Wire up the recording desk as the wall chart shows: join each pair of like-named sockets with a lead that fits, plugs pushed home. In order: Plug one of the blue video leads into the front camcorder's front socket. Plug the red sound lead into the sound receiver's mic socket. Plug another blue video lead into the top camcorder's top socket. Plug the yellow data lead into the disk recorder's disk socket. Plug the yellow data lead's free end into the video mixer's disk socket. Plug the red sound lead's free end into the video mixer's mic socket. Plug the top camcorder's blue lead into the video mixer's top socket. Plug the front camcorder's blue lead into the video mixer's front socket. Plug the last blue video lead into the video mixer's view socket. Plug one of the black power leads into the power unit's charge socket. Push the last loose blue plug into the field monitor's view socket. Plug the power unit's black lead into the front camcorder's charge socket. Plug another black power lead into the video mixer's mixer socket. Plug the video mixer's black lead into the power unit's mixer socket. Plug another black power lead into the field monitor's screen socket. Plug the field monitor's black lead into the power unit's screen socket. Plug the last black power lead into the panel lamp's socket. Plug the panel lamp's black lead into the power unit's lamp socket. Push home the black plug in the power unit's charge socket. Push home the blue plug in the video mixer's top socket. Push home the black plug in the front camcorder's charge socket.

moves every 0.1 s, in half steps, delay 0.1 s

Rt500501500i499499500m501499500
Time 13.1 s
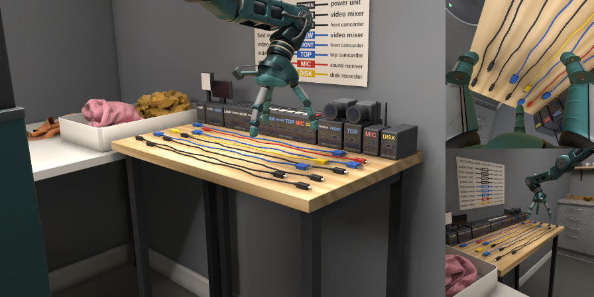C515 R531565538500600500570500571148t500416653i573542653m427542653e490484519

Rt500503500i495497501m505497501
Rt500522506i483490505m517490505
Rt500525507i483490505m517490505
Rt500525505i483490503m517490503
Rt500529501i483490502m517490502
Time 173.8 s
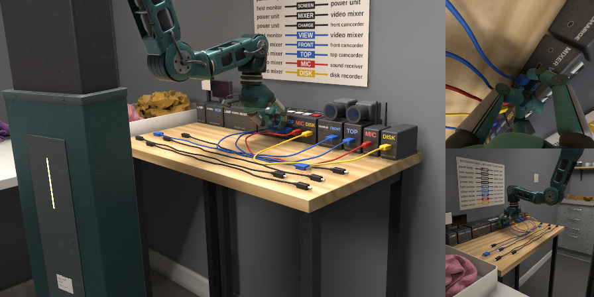C515 R533580599541583539562444555033t500529607i520512653m481511653e471526544

Rm504498499
Rm504498497
hold
Rm501500497
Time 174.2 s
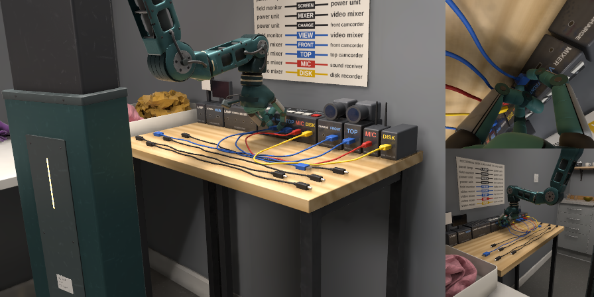C515 R533581599541583538562444555031t500530606i520511653m484509652e471526544

Rm499500498
R500498500m498501499
R500492500m497502501
R499488499m498501502
R484492491
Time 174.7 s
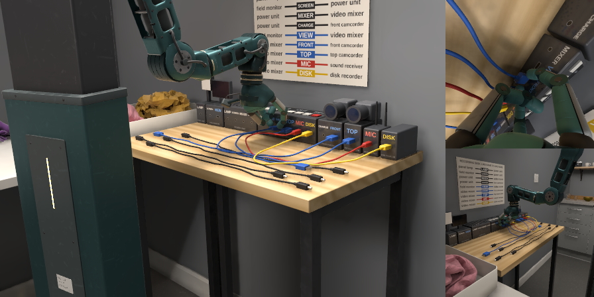C515 R533579599541583539562444555032t500530606i520511653m482511651e471526544

R471502482500500497500
R474510485
R483516493500500497500
R493512499i501500499
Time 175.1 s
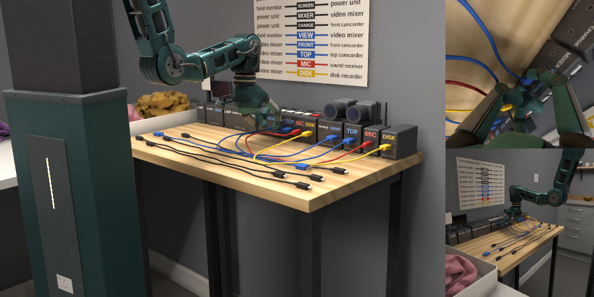C515 R529580597542582539561443555033t500529606i520511653m481511652e466528540

Ri501500500
hold
hold
Ri493496501m507496501
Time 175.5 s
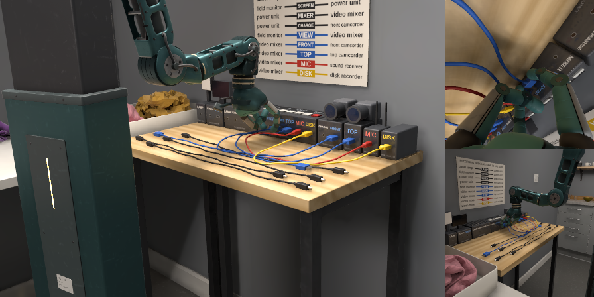C515 R528581597542582538561443555033t500530606i521512653m481511652e466528540

hold
Ri491495500m508496500
Ri494497499m507496499
Rm509495497
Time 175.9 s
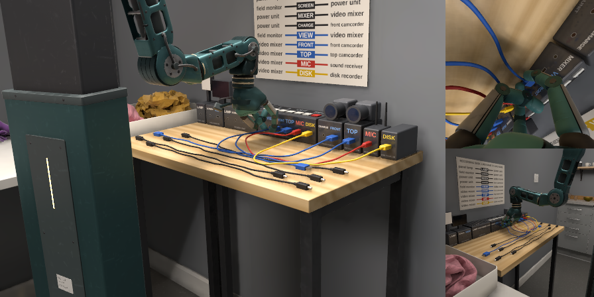C515 R528581596542582538561443555023t500529607i513508654m487507653e466528540

Rm505497498
Rm500500499
Rm496502501
Rt500500498m494503501
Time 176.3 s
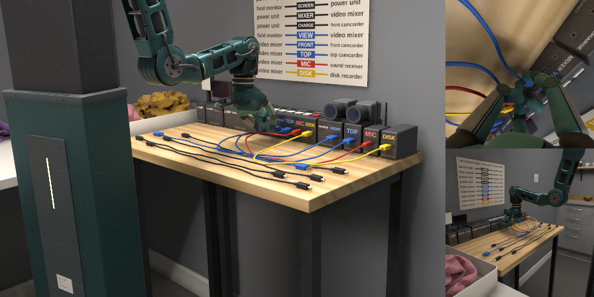C515 R528581596542582538561443555018t500529607i512507653m492505652e466528540

Rm496502501
Rm499500500
Rm501499500
R501500499m502499500
R505500494t500500501
